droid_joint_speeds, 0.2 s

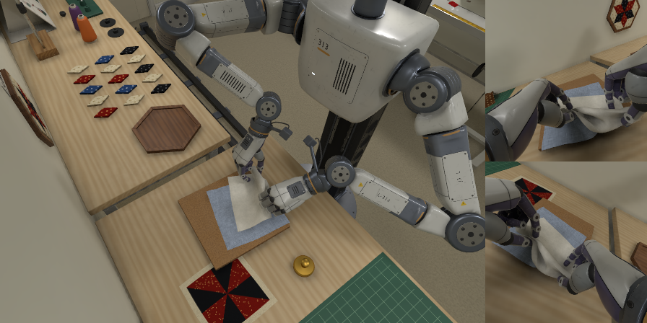R joints 98 22 -125 134 -142 74 -38, 388 -23 35, -6 26 -96, 98 -16 -10, 12, tips 15 28 124, 15 67 125, 7 43 74, -10 40 65, -22 39 59. L joints 18 48 -51 137 3 -56 73, 435 70 60, 26 -44 -86, -93 11 -34, 0, tips 17 -31 126, 22 -49 121, 6 -44 74, -10 -40 66, -21 -39 60. Torso joints 670. Base. Camera 776 359 859, -39 -44 -81, -75 67 0

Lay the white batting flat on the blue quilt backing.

[0.00, 0.00, 0.00, 0.00, 0.00, 0.00, 0.00, 0.87, 0.000, 0.000, 0.000, 0.004, -0.006, 0.000, 0.000, 0.000, 0.000, 0.000, 0.000, 0.000, 0.000, 0.000, 0.000, 0.00, 0.00, 0.00, 0.00, 0.00, 0.00, 0.00, 1.00, 0.000, 0.000, 0.000, 0.000, 0.000, 0.000, 0.000, 0.000, 0.000, 0.000, 0.000, 0.000, 0.000, 0.000, 0.000, 0.000, 0.000, 0.000, 0.00]
